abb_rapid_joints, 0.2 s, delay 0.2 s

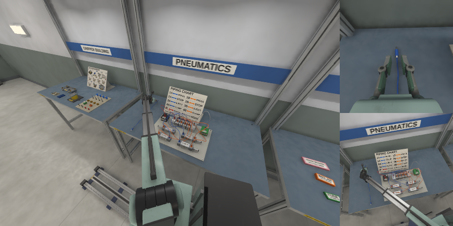R joints 62 80 251 251 -47 -42 -118, 472 -1018 48, -12 -80 -58, -99 16 0, 24. Torso joints 712. Base. Camera -22 88 852, 20 -74 -65, -96 -27 0
MoveAbsJ [61.7,80.3,251.0,251.0,-46.7,-42.4,-117.9], vmax, fine, tool0;
g_MoveTo 24.5;
Set_torso [712.4];
Set_base [0.0,0.0,0.0];

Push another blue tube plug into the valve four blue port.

MoveAbsJ [63.0,78.7,266.3,266.3,-47.2,-39.7,-118.1], vmax, fine, tool0;
Set_base [0.2,0.0,0.0];
